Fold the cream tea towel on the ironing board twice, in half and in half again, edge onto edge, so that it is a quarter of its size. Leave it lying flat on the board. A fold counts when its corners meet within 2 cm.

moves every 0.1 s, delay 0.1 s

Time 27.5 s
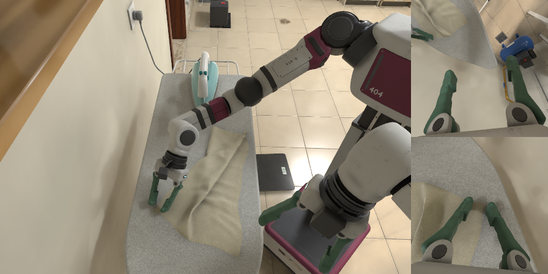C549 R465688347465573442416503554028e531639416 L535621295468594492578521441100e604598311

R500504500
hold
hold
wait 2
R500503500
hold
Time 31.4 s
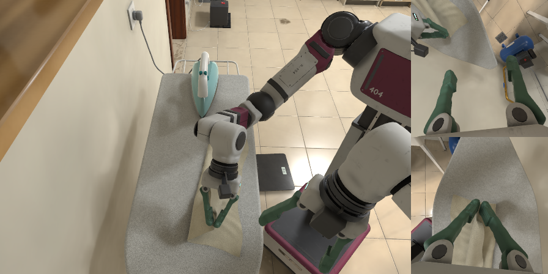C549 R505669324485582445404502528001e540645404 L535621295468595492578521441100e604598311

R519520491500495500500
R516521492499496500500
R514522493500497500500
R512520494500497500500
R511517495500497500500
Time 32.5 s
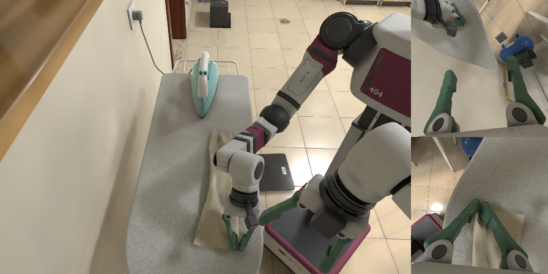C549 R519686317491583445402501517001e550653400 L535621295468594492578521441100e604598311

hold
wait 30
R489491502
R478484505
R474490506
R474501506
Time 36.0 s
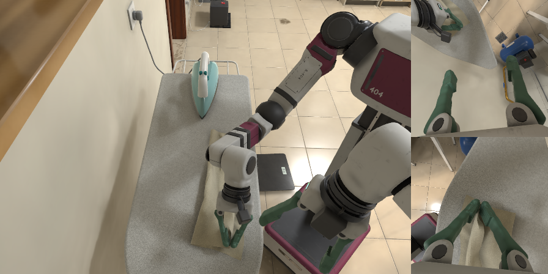C549 R513682319491583445402501517001e547650401 L535621295468594492578522441100e604598311

R476507505499500500500
R479508504499500500528
R488505503
hold
hold
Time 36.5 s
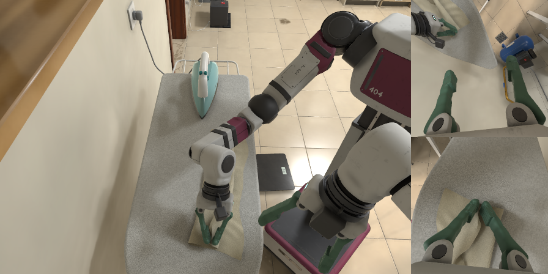C549 R502685321492582444402502517007e541644401 L535621295468594492578521441100e604598311

hold
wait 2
R500500500
hold
hold
R500492503501502500503 L500504501503496500490
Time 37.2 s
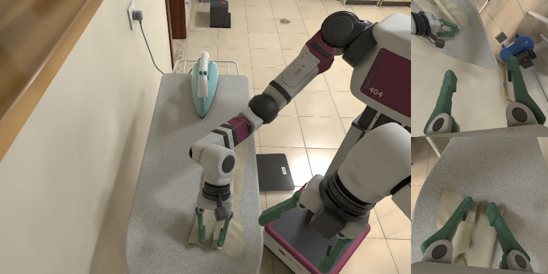C549 R502685321492582444402502517030e541644401 L535621295468594492578521441100e604598311

R501484507501505500507 L500509502506491499476
R501478510501507500500 L500512503508488499500
R501475512501508500508 L499513503510487499467
R502479517501509499500 L498515504510486499500
R505486523501510497500 L497516505509485500466
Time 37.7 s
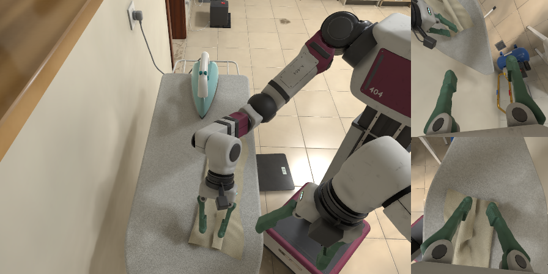C549 R503676325486583446404501527033e540645405 L534626296471596498587526458097e603598311

R507492528501512496500 L496517506508484500500
R508497532501514496500 L495516507508484500477
R508498534501514496500 L495516507508485501500
R508498534501513496500 L495516507508485501491
R509499534501513495500 L495516507508485500500
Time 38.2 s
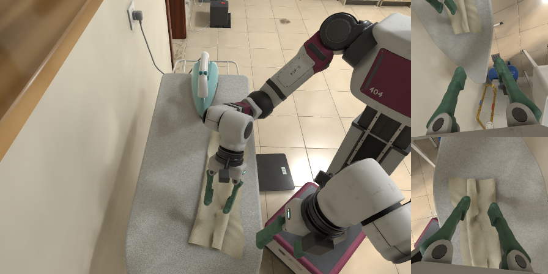C549 R507671341479585451413506549038e541652416 L532635299470595505595530491058e603603312

R509499534501514495500 L495517507508485500495
R509498534501514495500 L495517507509484501500
R509498534502514495500 L495516506508484501495
R509498534502514496500 L495516506508485500500
R509498534501514496500 L495516507508485500495
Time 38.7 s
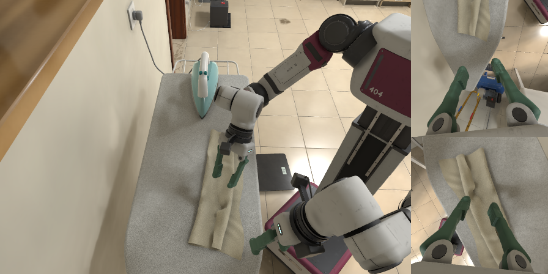C549 R512670359474587459430512570038e541655430 L529644303468594511593529524045e603610313

R509499534501514495500 L495516507508485501500
R508499534502514495500 L495516507508485501496
R508500533502513495500 L494517507508484501500
R509502531503512495497 L494517507509484502500
R508505529504511495500 L494517506509485502500
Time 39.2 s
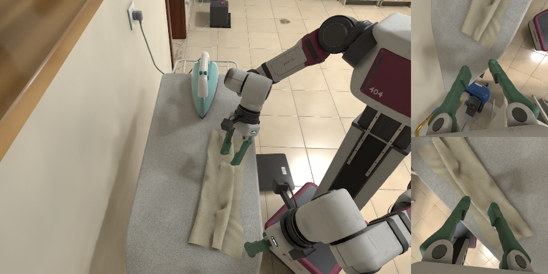C549 R517669378471590468451515586038e540652445 L526654307463592515580523555037e603617314

R508508527504510495496 L494518506508485503497
R508509527505510494500 L493519507508485503500
R508509527505509494500 L493519508508485504500
R508509527505509495500 L493518507508485504500
R509509527505509495497 L493518507509486503496
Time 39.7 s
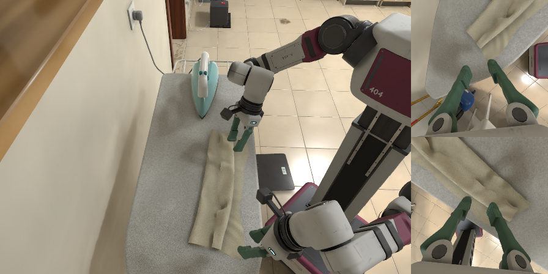C549 R522673393475595480471512595034e541649457 L523664311454587518559516579034e605627317

R509509526504510495500 L493518507509486503500
R508509526504510495500 L493518507508485504500
R508509526505509495500 L494518507508485504500
R508508524505508495497 L494517506508486503500
R507506519503507496500 L495514505506489502500
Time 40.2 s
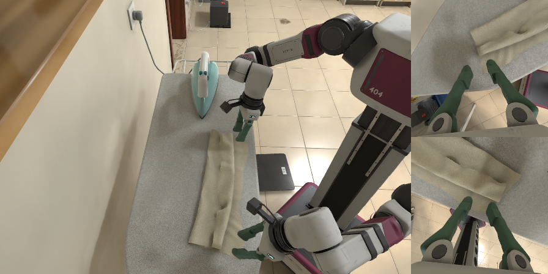C549 R527678408482598492490506599031e543645468 L519674315443581517534504594030e608637321

R504504514502505497500 L497510504504492502497
R502502508502503498500 L498505501502495501500
R501501502 L499501500
L500500500
hold
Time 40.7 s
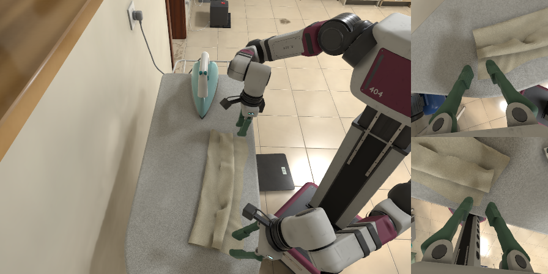C549 R529680415486599497498502600028e545642473 L517679317439578515521498598027e609640323

hold
hold
R501510498 L501509499
R502519497 L502519499
R502520497 L502520499
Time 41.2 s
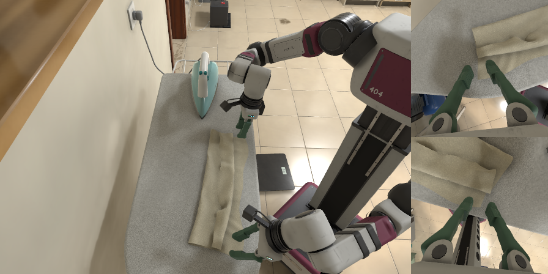C549 R529684414486599497498502600028e546644472 L517682316439578515521498598027e609640323

R501516497 L502516499
R501511498 L501511499
R501507499 L501507500
R500504500 L500503500
L500501500
